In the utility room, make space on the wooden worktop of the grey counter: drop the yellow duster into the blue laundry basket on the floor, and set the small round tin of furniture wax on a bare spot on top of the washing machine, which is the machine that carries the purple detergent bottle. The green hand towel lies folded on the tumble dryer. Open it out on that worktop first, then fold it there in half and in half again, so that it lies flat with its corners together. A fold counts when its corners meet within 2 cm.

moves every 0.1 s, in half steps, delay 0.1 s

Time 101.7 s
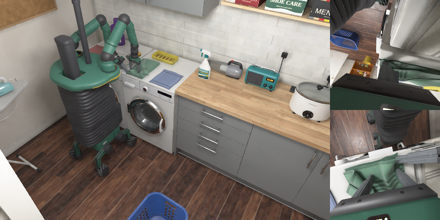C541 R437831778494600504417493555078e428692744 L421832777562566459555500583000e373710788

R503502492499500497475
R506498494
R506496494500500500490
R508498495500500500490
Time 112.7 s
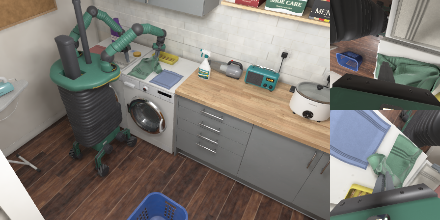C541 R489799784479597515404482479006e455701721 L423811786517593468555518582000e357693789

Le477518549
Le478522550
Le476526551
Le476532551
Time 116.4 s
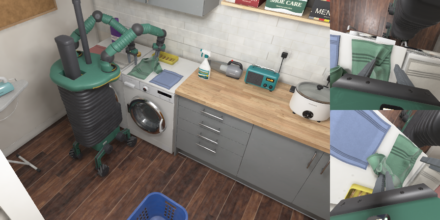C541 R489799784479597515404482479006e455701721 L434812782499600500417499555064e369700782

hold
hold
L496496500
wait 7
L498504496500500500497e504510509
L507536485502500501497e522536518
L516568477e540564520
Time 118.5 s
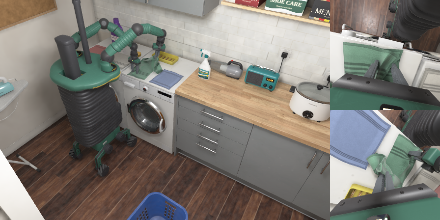C541 R489799784479597515404482479006e455701721 L439833776498600501417497555037e378718786

L510498492498500499490
L507498493500500500490
L508498491500500500490
L508498491500500500491e506518501
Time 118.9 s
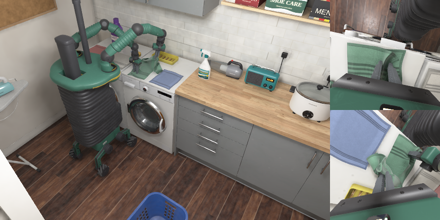C541 R489799784479597515404482479006e455701721 L441833775498600501417498555017e379720786

L508498491500500500491e504520505
L508498495e505518503
L505496496e502510501
hold
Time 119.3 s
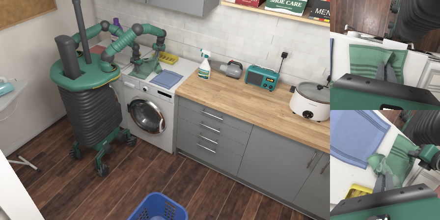C541 R489799784479597515404482479006e455701721 L443833773497600501417497555008e380723787

L498496499
hold
hold
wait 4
L498474499
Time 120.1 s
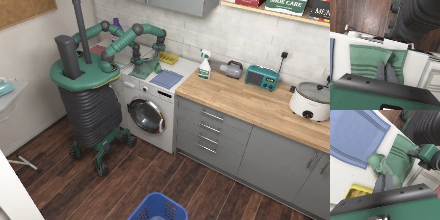C541 R489799784479597515404482479006e455701721 L444833773497600501417497555007e380723787

L498452499
L496444500
L496444500
L498444499
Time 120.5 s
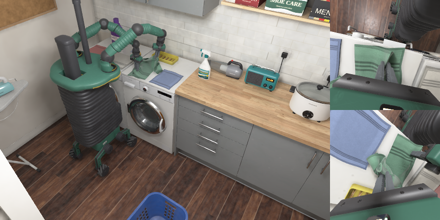C541 R489799784478597515404482479006e455701721 L444824773498600501417497555007e378718787

L497448501
L496466500
hold
hold
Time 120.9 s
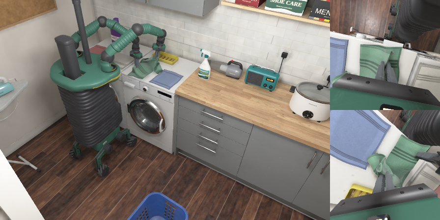C541 R489799784479597515404482479006e455701721 L444816773498600501417497555007e376713786

hold
hold
L498496499
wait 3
R496494500 L496494500
R496482500e504492500 L496482500e500490504
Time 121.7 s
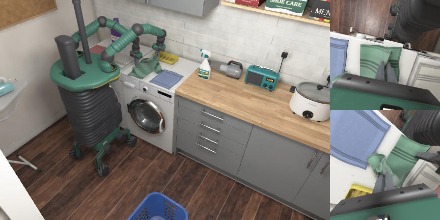C541 R489799784479597515404482479006e455701721 L444816773497600501417497555007e376713786

R497464498e504474500 L497466501e501474506
R498452499e503462502 L497454501e502462501
R497448498e503460502 L497450498e501458498
R497454498e503462502 L497454498e503460499
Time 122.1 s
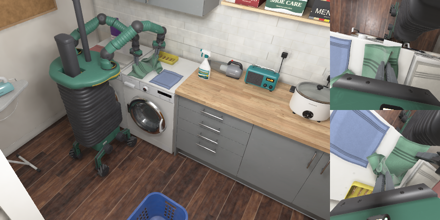C541 R489792784478597515404482479006e454696721 L444809773498600501417497555007e376708787

R497466498e505472503 L497466498e503470502
R497484501
hold
hold
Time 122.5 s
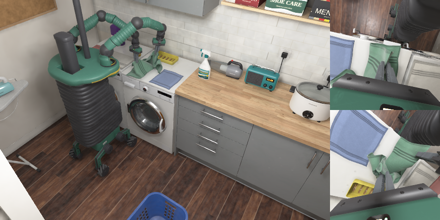C541 R489787784479597515404482479006e455689721 L444804773497600501417497555007e376701787

hold
hold
hold
hold
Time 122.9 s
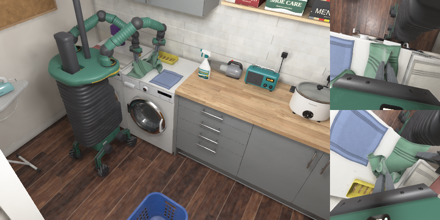C541 R489787784479597515404482479006e455689721 L444804773497600501417497555007e376701787

hold
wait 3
Re515514488
Re526524474
R497496498e529528469
